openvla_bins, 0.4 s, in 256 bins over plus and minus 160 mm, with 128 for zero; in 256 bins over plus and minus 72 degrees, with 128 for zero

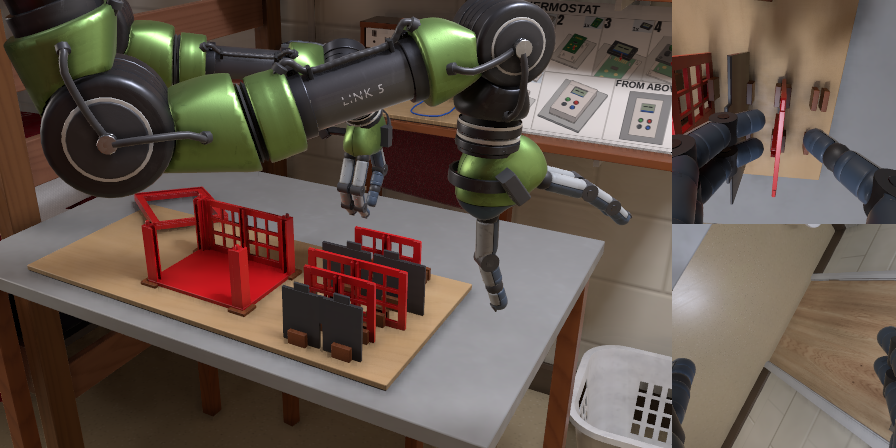R 224 30 769, 60 67 44, 78 -62 -10, 126, tips 0 -75 146, 12 74 147, -12 74 147. L 47 -35 1209, 0 91 41, 50 -36 79, 28, tips 0 23 145, 12 -22 146, -12 -22 147. Base. Camera 626, -1 -91 -41

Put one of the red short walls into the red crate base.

128 128 128 128 128 128 255 128 128 128 128 128 128 128 128 128 133 129 125 128 128 128 56 128 128 128 128 128 128 128 128 128 128 128 128
